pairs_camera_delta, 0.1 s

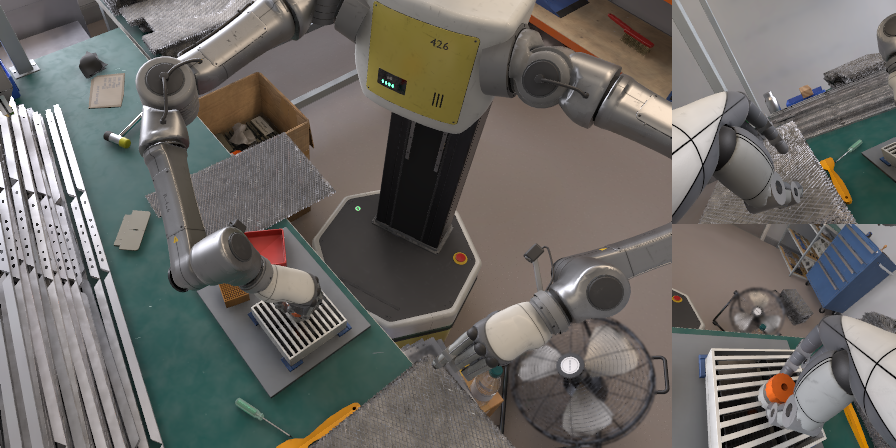R -73 157 1053, -2 58 82, 100 3 0, 19, tips 15 27 134, 16 76 135, 7 49 68, -11 47 60. L 176 204 850, -54 54 65, 69 -16 71, 22, tips 14 -24 134, 17 -78 136, 7 -47 80, -11 -43 71. Base. Camera 1026, 2 -58 -82

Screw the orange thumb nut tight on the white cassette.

R: position x=+1 y=+1 z=-1 rotation rx=+0.5 ry=-16.5 rz=-22.6 grip=+2 thumb thumb_x=-1 thumb_y=-2 thumb_z=+0 index index_x=+0 index_y=+2 index_z=+0 middle middle_x=+0 middle_y=+0 middle_z=+0 ring ring_x=+0 ring_y=+0 ring_z=+0 | L: position x=+0 y=+1 z=+0 rotation rx=+0.0 ry=+0.0 rz=+0.1 grip=+1 thumb thumb_x=+0 thumb_y=+0 thumb_z=+0 index index_x=+0 index_y=+0 index_z=+0 middle middle_x=-1 middle_y=+0 middle_z=+0 ring ring_x=+0 ring_y=+0 ring_z=+0 | base forward=+0 left=+0 turn_left=+0.0
